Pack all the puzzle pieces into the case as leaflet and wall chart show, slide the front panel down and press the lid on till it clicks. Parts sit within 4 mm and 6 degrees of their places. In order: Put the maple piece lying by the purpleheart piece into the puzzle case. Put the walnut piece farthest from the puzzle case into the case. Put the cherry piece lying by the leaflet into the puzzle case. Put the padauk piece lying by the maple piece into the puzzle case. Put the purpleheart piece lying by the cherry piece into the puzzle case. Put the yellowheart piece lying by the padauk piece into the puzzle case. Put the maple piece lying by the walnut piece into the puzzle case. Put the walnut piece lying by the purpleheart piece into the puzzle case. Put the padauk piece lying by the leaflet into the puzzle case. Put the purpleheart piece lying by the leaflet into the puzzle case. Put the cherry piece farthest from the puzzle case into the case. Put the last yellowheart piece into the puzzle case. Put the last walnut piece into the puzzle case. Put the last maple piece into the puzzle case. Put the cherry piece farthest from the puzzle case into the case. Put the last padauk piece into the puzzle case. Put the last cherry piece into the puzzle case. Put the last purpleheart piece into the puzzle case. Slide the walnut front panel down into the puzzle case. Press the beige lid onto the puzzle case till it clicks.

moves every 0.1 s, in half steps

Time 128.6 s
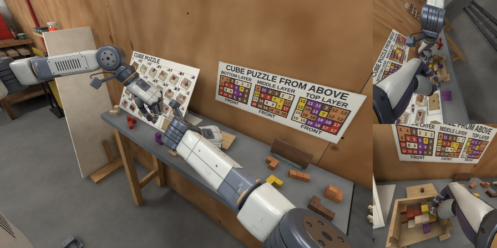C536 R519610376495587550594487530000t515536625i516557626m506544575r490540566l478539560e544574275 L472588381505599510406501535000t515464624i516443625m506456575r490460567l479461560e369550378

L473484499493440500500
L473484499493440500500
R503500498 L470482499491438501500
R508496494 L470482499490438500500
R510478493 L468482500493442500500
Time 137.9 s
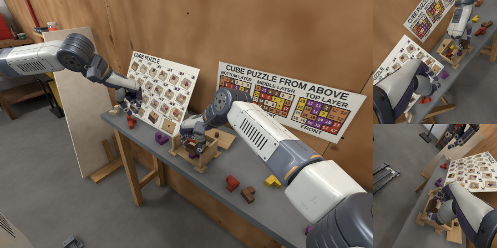C536 R507603361500600501424499565021t515521624i515572625m506544565r490542558l478541553e553558270 L458580380500600500413500450000t515464624i516443625m506456575r490460567l479461560e354544372

R501500497506498498500
R501500497509496496500
R501504497508496497500
R500510500
R500522500
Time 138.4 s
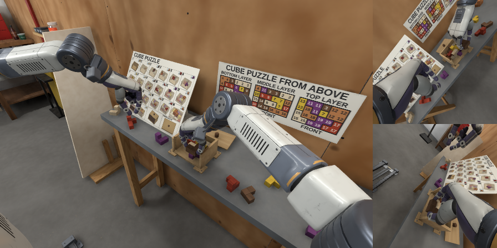C536 R507604361502600506422497563021t515521624i515572625m506544565r490542558l478541553e554559269 L458580380500600500413500450000t515464624i516443625m506456575r490460567l479461560e354544372

R500530500
R502530499e499510498
R505522497e502502496
R505524497
R502532499
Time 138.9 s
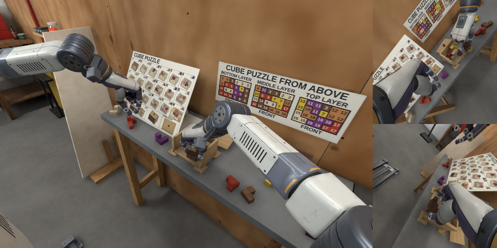C536 R508611361501600506422497563021t515522624i515572625m506544565r490542558l478541553e553561268 L458580380500600500413500450000t515464624i516443625m506456575r490460567l479461560e354544372

R500540500
R500540500
R500534500
R500528500
R500516500
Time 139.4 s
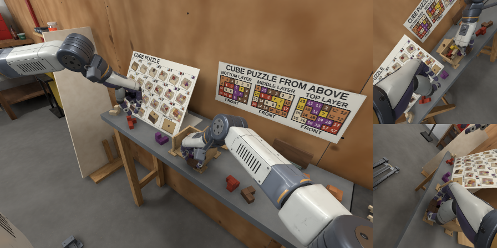C536 R508620361501600506422498563021t515522624i515572625m506544565r490542558l478541553e552566268 L458580380500600500413500450000t515464624i516443625m506456575r490460567l479461560e354544372

R498508501
hold
R500500500
hold
hold
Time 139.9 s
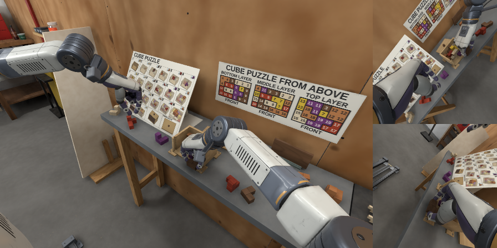C536 R507621361502600506422498563021t515522624i515572625m506544565r490542558l478541553e552567268 L458580380500600500413500450000t515464624i516443625m506456575r490460567l479461560e354544372

hold
R499500498
hold
hold
Rt499504500i500495500
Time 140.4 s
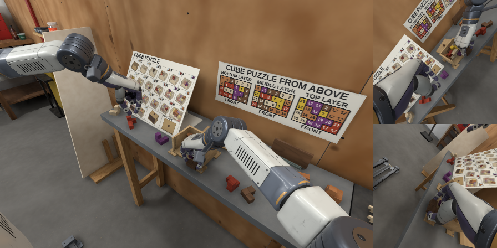C536 R507621361502600506422498563021t515522624i515572625m506544565r490542558l478541553e552567268 L458580380500600500413500450000t515464624i516443625m506456575r490460567l479461560e354544372

R500498500t500501500i500498500
Rt500499500i500501500
R500498500t500497500i500503500
R499496498i500503500
R493488497502500496500
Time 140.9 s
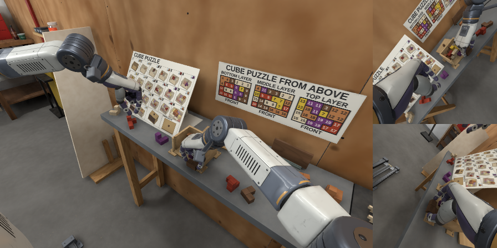C536 R507620361502600506422498563026t515518624i515575625m506544565r490542558l478541553e552567268 L458580380500600500413500450000t515464624i516443625m506456575r490460567l479461560e354544372

R489482495503500491500t500498500m500500504r500499503l500500502
R480484492506498481500i500501500m500500506r500499504l500500503
R473492489511496470500m500500506r500500504l500500503
R469500487514494464500i500501500m500500505r500501503l501498503
R468502486515494458500r500500502l501498503e496466519
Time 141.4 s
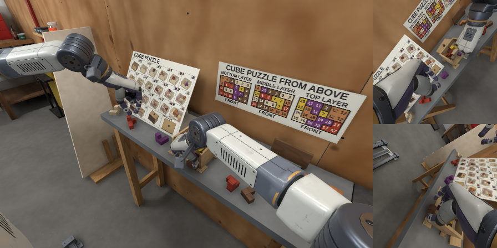C536 R502618358525596515421511561028t515517624i515577625m506543573r490541563l479540557e553561269 L458580380500600500413500450000t515464624i516443625m506456575r490460567l479461560e354544372

R470506489516494460500m500500502r500500502l501499503
R475512493515496463500t500506500i500494500r500499502l500500502
R487518499511498473500t500512500i500488500
R499520506506498481500t500512500i500488500
R503514505t500511500i500487500
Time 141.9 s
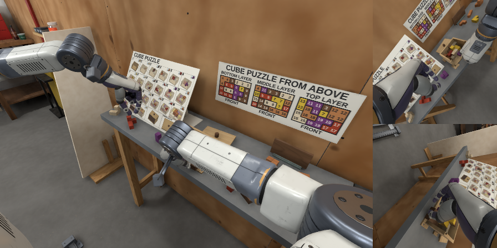C536 R499621358548584525424525560011t515528624i515565626m506543574r490540566l479539559e550558274 L458580380500600500413500450000t515464624i516443625m506456575r490460567l479461560e354545372

Rt500510500i500494500
R501500502t500503500i501494500
Rt500504500i500496500
R500500500t500502499i500495499
Rt500502500i500498500
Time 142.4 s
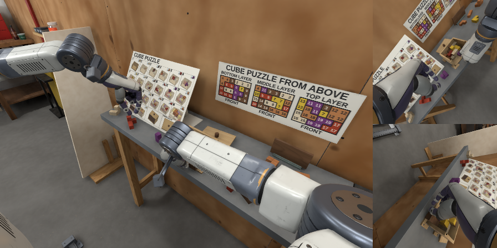C536 R499621358548584525424525560000t515536624i516556625m506543574r490540566l479539560e550559274 L458580380500600500413500450000t515464624i516443625m506456575r490460567l479461560e354545372

R501500502t500501500
R501500504
R503500505
R507500507
R510500508
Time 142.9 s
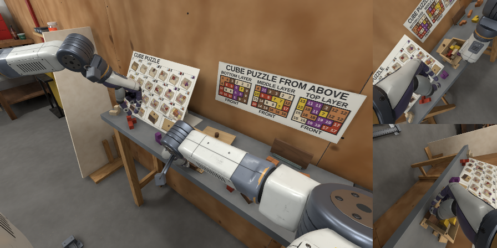C536 R500621360548584525424525560000t515537624i516557626m506543574r490540566l479539560e550559274 L458580380500600500413500450000t515464624i516443625m506456575r490460567l479461560e354545372

R509500506
R509500506
R509500506
R509500506
R509500506
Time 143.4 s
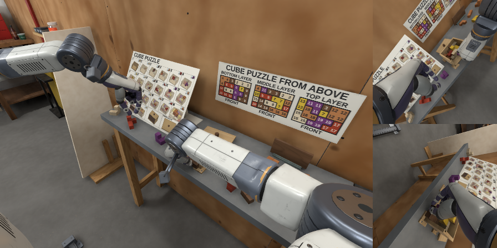C536 R503621361548584525424525560000t515537624i516557626m506543574r490540566l479539560e550558274 L458580380500600500413500450000t515464624i516443625m506456575r490460567l479461560e354545372

R509500506
R509500506
R509500506
R510500508
R510500508
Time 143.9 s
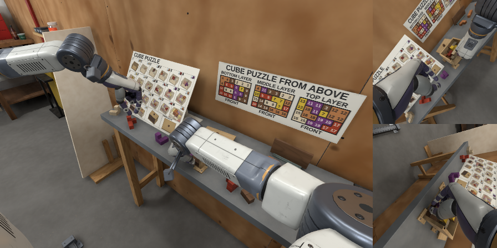C536 R505621363548584525424525560000t515537624i516557626m506543574r490540566l479539560e550558274 L458580380500600500413500450000t515464624i516443625m506456575r490460567l479461560e354545372

R509500506
R509500506
R509500506
R509500506
R509500506
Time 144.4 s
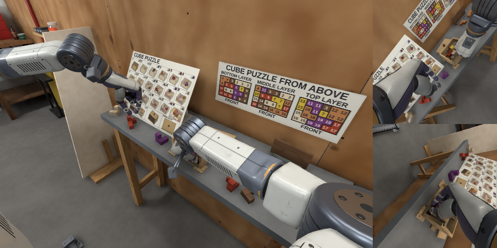C536 R508621365548584525424525560000t515537624i516557626m506543574r490540566l479539560e550558274 L458580380500600500413500450000t515464624i516443625m506456575r490460567l479461560e354545372

R509500506
R509500506
hold
hold
R499500498
R497500495t498499500
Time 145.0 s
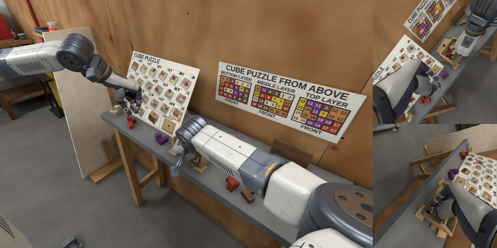C536 R509621365548584525424525560000t516537624i516557626m506543574r490540566l479539560e550558274 L458580380500600500413500450000t515464624i516443625m506456575r490460567l479461560e354545372

Rt498499500
hold
hold
R496478498
R494452495e506468501
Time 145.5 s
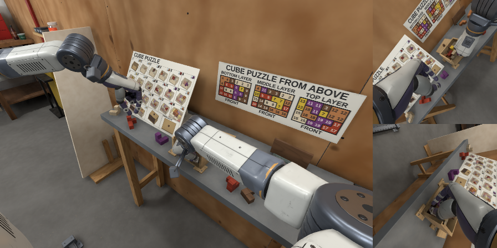C536 R508620364548584525424525560000t514536624i516557626m506543574r490540566l479539560e551557274 L458580380500600500413500450000t515464624i516443625m506456575r490460567l479461560e354545372

R493430493t501500500e509454499
R494426492
R495436493
R497452495
R497474499
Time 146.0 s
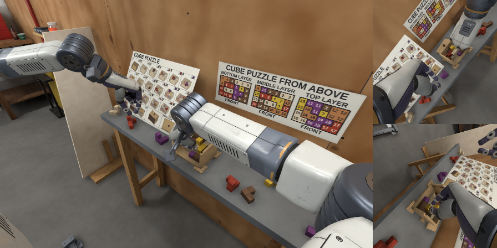C536 R507604363548584525424525560000t515536624i516557626m506543574r490540566l479539560e552548273 L458580380500600500413500450000t515464624i516443625m506456575r490460567l479461560e354545372

hold
hold
hold
R508486487501504502500 L491510518t500513500i499487500
R519470472501512504500 L481522540504502502500t500514500i499486500
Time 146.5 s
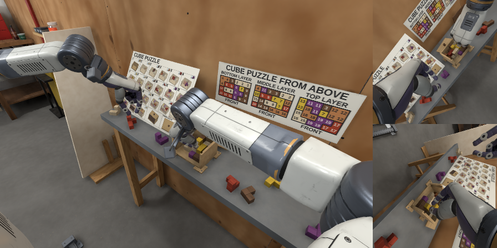C536 R508601361548585524425524562000t515536624i516557626m506543574r490540566l479539560e553547273 L457582383500600500413500450009t515470624i516437625m506456575r490460567l479461560e354545372

R539466451502524510500 L471532559508504504500
R553472432503534515500 L465538573511504505500
R562476421502542520500e546496405 L459546585512506506500
R565474418504550524500e538496403 L457550593515506507500
R563474422504552524500e532496402 L454552595516506506500
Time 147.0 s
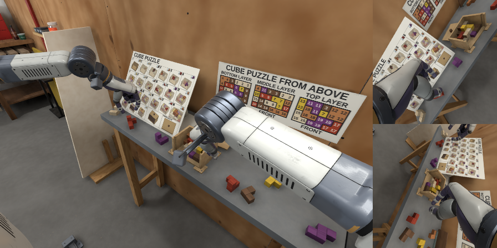C536 R522593342539591512449511585000t515536624i516557626m506543574r490540566l479539560e563545252 L447593404494599511411500454020t515478624i515429625m506456574r490460567l479461560e348546368

R560474425503554525500 L452554596517506507500
R558476426503554525500 L455552592515506507500
R559476427503552525500 L460548586512506506500
R561478426503552525500 L467546569511504505500
R561476423504552524500 L475544552509504503500
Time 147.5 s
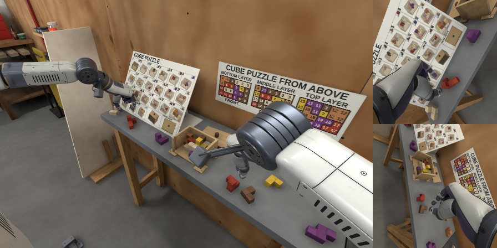C536 R537587322520598501493500600000t515536624i516557626m506543574r490540566l479539560e567545227 L436606426490597522409500459020t515478624i515429625m506456574r490460567l479461560e347548367

R562476418504552524500 L484544530
R562476418504550524500e487486394 L494538512
R556478427504540519500 L500522500
R550480436500532514500
R539484451500522510500
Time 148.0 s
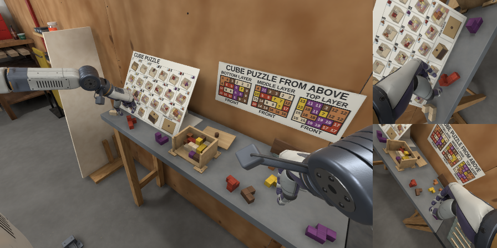C536 R551582303502600500531500595000t515536624i516557626m506543574r490540566l479539560e564543201 L435612429490597524408500460020t515478624i515429625m506456574r490460567l479461560e348550368

R528488466500514507500
R515494483
R505498494
hold
hold
L501514502
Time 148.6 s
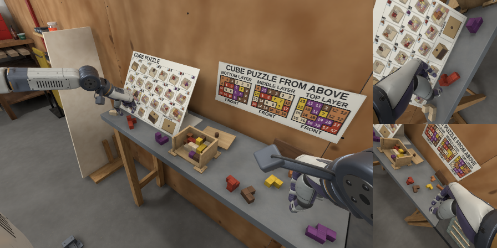C536 R553580300500600500534500594000t515536624i516557626m506543574r490540566l479539560e562543196 L435612429490597524408500460020t515478624i515429625m506456574r490460567l479461560e348550368

L501526502t500495500i500504500e509500506
L503532501501502502500
L501526502i500504500
L500516500t500497500i500504500
Lt500497500i500504500
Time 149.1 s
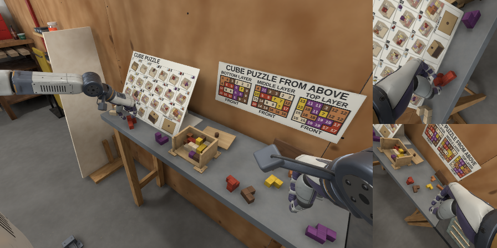C536 R553580300500600500534500594000t515536624i516557626m506543574r490540566l479539560e562542196 L435619429489596524408500460013t515473624i516434625m506457574r490460567l479461560e349551369

Lt500497500i500504500
Lt500497500i500504500
Lt500497500i500504500
Lt500501500i500501500
L500496500t500496499i500505499m500500499r500500498l500500499
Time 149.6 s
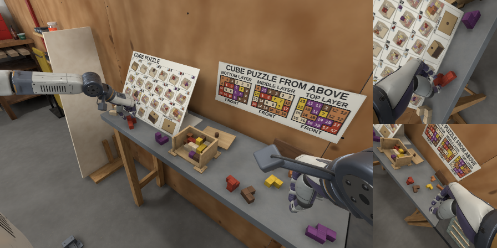C536 R553580300500600500534500594000t515536624i516557626m506543574r490540566l479539560e562542196 L435618429489596524408500461009t515471624i515438626m506457574r490460567l479461560e349551368

L500478500t500494498i501506498m500500497r500500497l501500497
L505456497t500492498i501507498r500500497
L525444480500496500500m500500497r500500497l501500497
L552444459498490501500m500500497r500500497
L575456443498486501500m500500497r500500497l500500498
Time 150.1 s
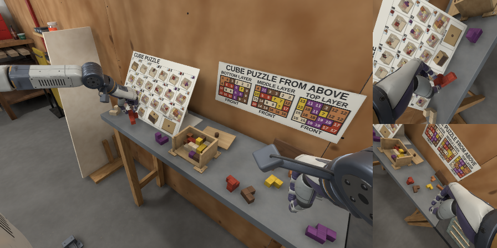C536 R553580299500600500534500594000t515536624i516557626m506543574r490540566l479539560e562542196 L442607423488597523410499456007t515470624i516439625m506456570r490460562l479461556e350549369

L590468433500482500500m500500497r500500497l500499498
L596476428500478500500e568510535
L595478429500478500500t501493499m500500497r500499498l500499499e582506538
L596476428500476500500
L595478427498476501500
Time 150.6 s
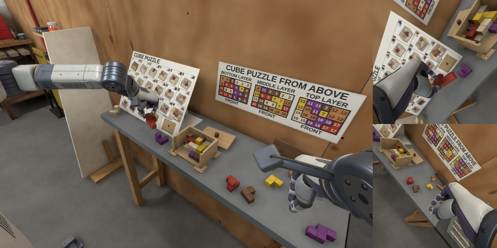C536 R553580300500600500534500594000t515536624i516557626m506543574r490540566l479539560e562543196 L466600405484597520420500439007t515469624i516439625m507456566r490459559l479460554e368552378

L596478428498476501500r500499499l500499499
L595478429500478500500
L590478430500480500500e620502512
L584480435500482500500e614496503
L575486443500486500500e603496497
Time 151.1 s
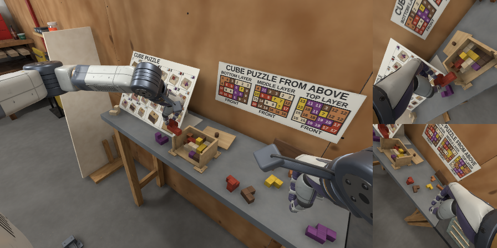C536 R553580300500600500534500594000t515536624i516557626m506543574r490540566l479539560e562542196 L490595387481597517433500426007t515469624i516439625m507456566r490459558l478459553e399553382

L559498455500490500500
L535514473
L515526490
L503520498
hold
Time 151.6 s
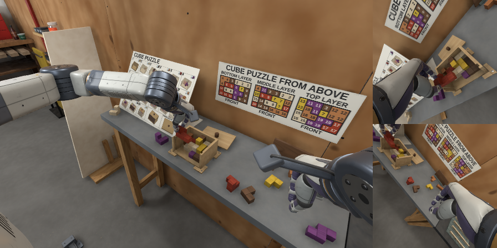C536 R553580300500600500534500594000t515536624i516557626m506543574r490540566l479539560e562542196 L496598382480597516435499424007t515469624i516439625m507456566r490459558l478459553e410556381

hold
hold
L498500501494498495500
L497502502490494490500
L495506503
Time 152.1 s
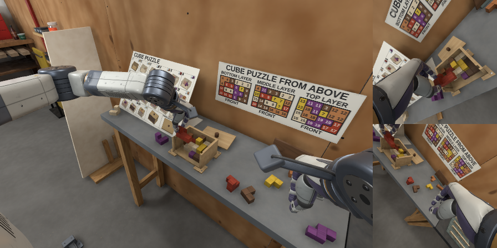C536 R553580300500600500534500594000t515536624i516557626m506543574r490540566l479539560e562542196 L496599382484598512437499422007t515469624i516439625m507456566r490459558l478459553e409556381

L497510499498498497500
L500520500
L502532499
L500538500
L500538500
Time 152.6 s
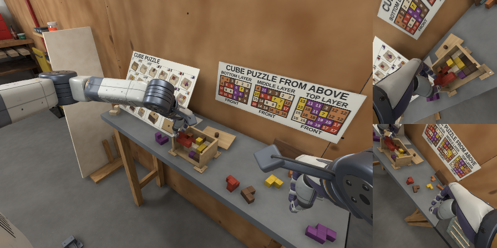C536 R553580300500600500534500594000t515536624i516557626m506543574r490540566l479539560e562542196 L496606382485598511437499422007t515469624i516439625m507456566r490459558l478459553e408560381

L497534502
L495528503e493506500
L497530502
L498532501
L499532498
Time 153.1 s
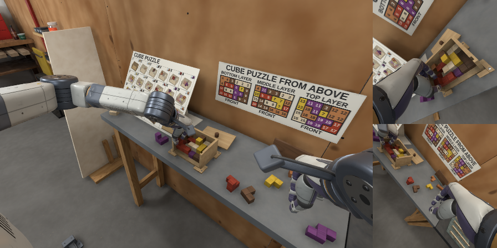C536 R553580299500600500534500594000t515536624i516557626m506543574r490540566l479539560e562543196 L496614382485598511437499422007t515469624i516439625m507456566r490459558l478459553e407563380

L500522500
L502512503
L503506505
L503506505
hold
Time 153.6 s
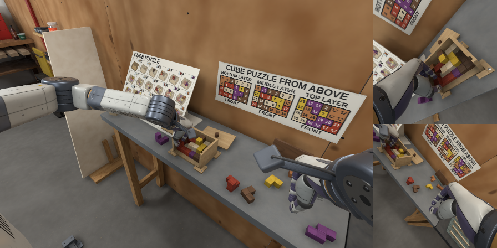C536 R553580299500600500534500594000t515536624i516557626m506543574r490540566l479539560e562543196 L497616383485598512437500422007t515469625i516439625m507456565r490459558l478459553e407564380

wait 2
Lt501497499i500503499
Lt500501500i500501500
L498502504t500502500i500498500
L498498504t500504500i500496500
L497486502i500496500
L498472501
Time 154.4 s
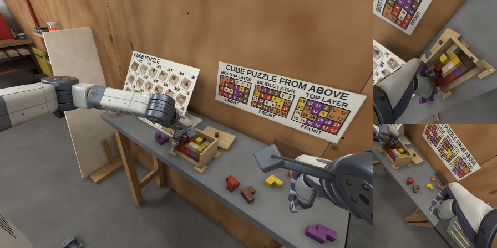C536 R553580300500600500534500594000t515536624i516557626m506543574r490540566l479539560e562543196 L496614383485598512437499422014t515474625i516435626m506456565r490459558l478459553e407564380

L500460500i500498500m500500502r500500502l500500502
L502458499r500502503l500502503
L500472500m500500502r500502504l500501502
Lt500499500m500500502r500502503l500500502
Lm500500502r500500502l500500502
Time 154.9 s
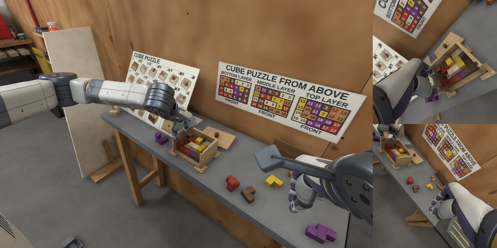C536 R553580300500600500534500594000t515536624i516557626m506543574r490540566l479539560e562543196 L496608383485598511437499422014t515474625i516433626m507456568r490461563l478460556e407561380

Lm500500502r500500502
L500498500t500506500i499494500m500500502r500499503l501501503
L497486499499498496500t500514500i499486500m500500502r500500502
L492472503498496490500m500500502r500499501e477484506
L480476509494490477500m500500504r500499501e450494505
L469488514492484467500
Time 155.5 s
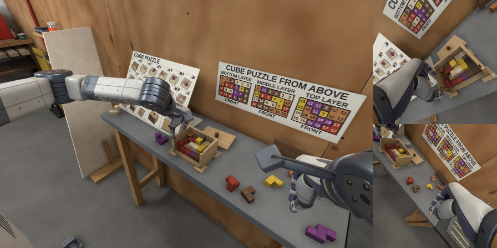C536 R553580299500600500534500594000t515536624i516557626m506543574r490540566l479539560e562542196 L495603384492599509440503420034t515486625i515420626m507457572r490460566l479461559e402559381

L463502516491474462500
L464504515494464463500
L469506512496452469500
L472506512497446475500
L474506511498444480500e501520494
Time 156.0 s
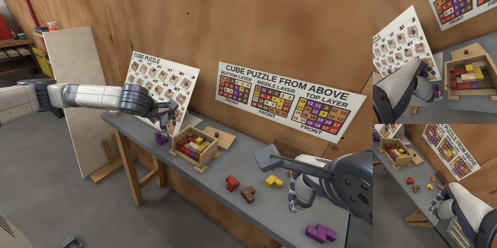C536 R553580300500600500534500594000t515536624i516557626m506543574r490540566l479539560e562542196 L487604387520598507474512404035t515487625i515419626m507457574r490460566l479461559e389566379

L474506511498444480500e507518495
L472506509498444480500
L472508509498444480500
L472508509500444478500
L474508511500444478500
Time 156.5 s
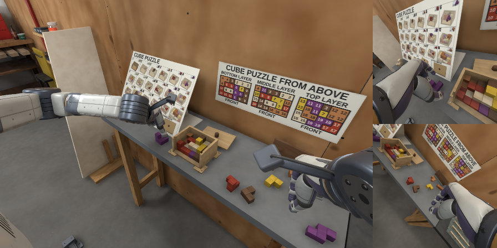C536 R553580300500600500534500594000t515536624i516557626m506543574r490540566l479539560e562543196 L480606391532593519527510404035t515487625i515419626m507457574r490460566l479461559e391573377

L472510509498446480500e513524491
L472512509496448481500e510522490
L475516510497454482500e508522490
L480520509500462486500
L487526506500478493500
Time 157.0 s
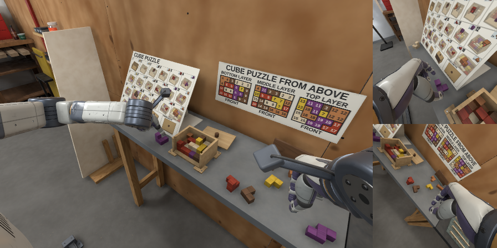C536 R553580300500600500534500594000t515536624i516557626m506543574r490540566l479539560e562542196 L474609393537587533565501424035t515487625i515419626m507457574r490460566l479461559e393579375

L494532502
L500522500500498500500
hold
L500500500
hold
L500502500
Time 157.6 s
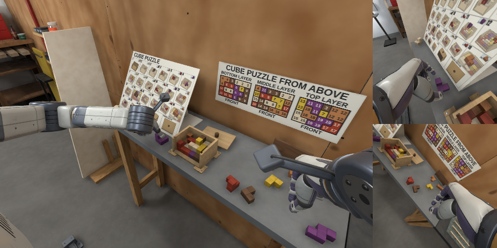C536 R553580300500600500534500594000t515536624i516557626m506543574r490540566l479539560e562542196 L473613394536587534569500427035t515487625i515419626m507457574r490460566l479461559e393581374

L500514500
L502528499
L502538499
L502540499t500494500i500505500
L500534500
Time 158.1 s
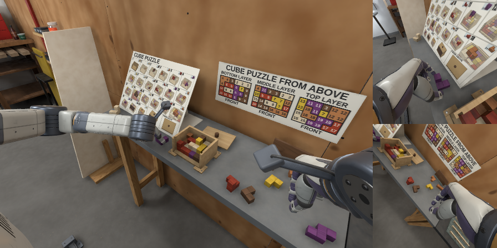C536 R553580300500600500534500594000t515536624i516557626m506543574r490540566l479539560e562542196 L473621394536587534569500427031t515485625i515422626m507457574r490460566l479461559e393584372

L500524500t500495500i501505500
L500512500t500496500i501506500
Lt500496500i500506500e498494504
Lt500496500i500505500
Lt500499500i500501500
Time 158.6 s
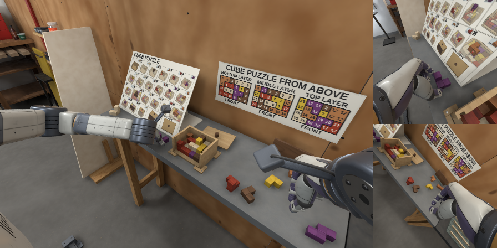C536 R553580300500600500534500594000t515536624i516557626m506543574r490540566l479539560e562542196 L473624394536587534568500427023t515480625i515428626m507457574r490460566l479461559e393584372

Lt500495499i500505499m500500499r500500499l500500499
Lt500494499i500507499m500500497r500500497l500500497
L500496500t500492499i501508499
L500476500m500500497r499500497l500500497
L500454500500502500500m500500497r499500497
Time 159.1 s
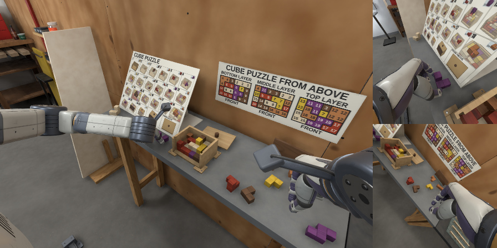C536 R553580300500600500534500594000t515536624i516557626m506543574r490540566l479539560e562542196 L473620394536587534568500427022t515479625i515429626m507456571r490460562l479461556e393584372

L502452499506512505500m500500497r500500497l500499498
L504462499515520514500
L508468497520530522500m500500497r500499498l500499498
L512466496525536526500
L514466495528540529500e503462518
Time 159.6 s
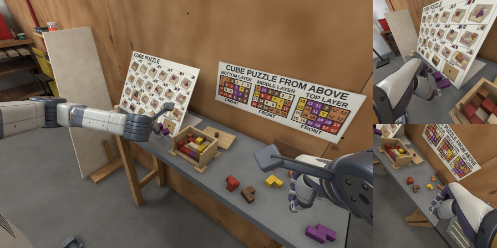C536 R553580300500600500534500594000t515536624i516557626m506543574r490540566l479539560e562542196 L475610393531586540547523415022t515479625i515429626m507456566r490459559l478459553e393578375

L515468494528540529500m500499499r500499499
L517472496529540528500
L518476495529542528500
L518480495528542529500
L520482494528542529500e492466510
